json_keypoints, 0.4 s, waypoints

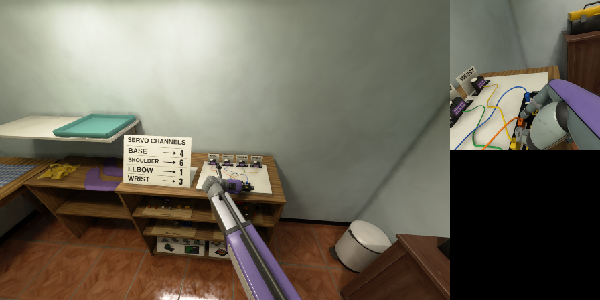R 692 311 52, 76 11 -64, 10 -99 -6, 0, tips 12 35 122, 16 63 122, 7 32 69, -7 29 64, -17 31 56. Base. Camera 41 197 705, 81 23 -55, 27 -96 0
{"arm": {"points": [601.3, 297.6, 129.5, 691.2, 321.1, 52.8, 693.1, 301.2, 51.6], "thumb": [11.7, 34.7, 122.2], "index": [15.6, 62.9, 122.3], "middle": [7.1, 32.4, 69.4], "ring": [-7.0, 28.8, 63.5], "little": [-17.3, 30.7, 55.9]}, "base": [0.0, 0.0, 0.000]}

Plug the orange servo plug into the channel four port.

{"arm": {"points": [581.0, 294.6, 150.3, 670.9, 317.9, 73.7, 672.8, 298.0, 72.5], "thumb": [13.1, 34.0, 122.0], "index": [15.4, 62.6, 122.6], "middle": [7.1, 33.4, 71.8], "ring": [-7.5, 28.7, 66.4], "little": [-17.2, 30.7, 58.9]}, "base": [-0.1, 0.0, 0.000]}
